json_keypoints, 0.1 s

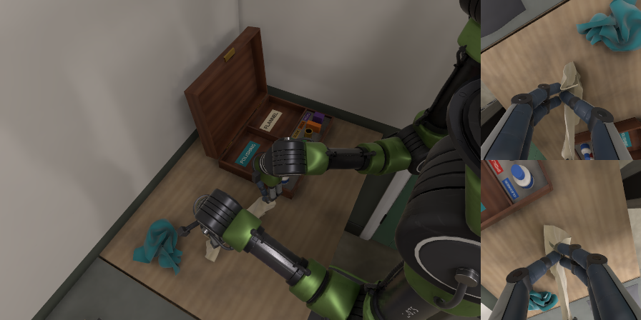R 400 -14 170, -3 2 -100, -93 35 3, 0, tips 0 -9 145, 12 3 147, -12 4 146. L 458 166 170, -3 2 -100, 87 -50 -4, 0, tips 0 7 146, 12 -7 148, -12 -6 147. Base. Camera 190 446 983, 33 -52 -79, -87 -50 -3
{"right": {"points": [403.3, -15.8, 289.7, 408.9, -17.5, 169.4, 390.2, -10.4, 170.1], "thumb": [0.0, -9.0, 145.4], "index": [11.5, 3.4, 147.1], "middle": [-11.5, 4.1, 146.3]}, "left": {"points": [462.4, 164.3, 289.7, 467.1, 161.2, 169.4, 449.8, 171.1, 170.1], "thumb": [0.0, 7.3, 145.8], "index": [11.5, -7.2, 147.8], "middle": [-11.5, -5.6, 147.2]}, "base": [0.0, 0.0, 0.000]}

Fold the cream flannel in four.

{"right": {"points": [386.9, -10.7, 274.2, 392.5, -12.3, 153.9, 373.8, -5.2, 154.6], "thumb": [0.0, -1.6, 142.4], "index": [11.5, -3.5, 144.1], "middle": [-11.5, -1.0, 144.5]}, "left": {"points": [446.9, 169.6, 274.1, 451.7, 166.5, 153.8, 434.3, 176.4, 154.5], "thumb": [0.0, -1.8, 142.1], "index": [11.5, 1.7, 143.9], "middle": [-11.5, 2.2, 143.8]}, "base": [0.0, -0.1, 0.000]}
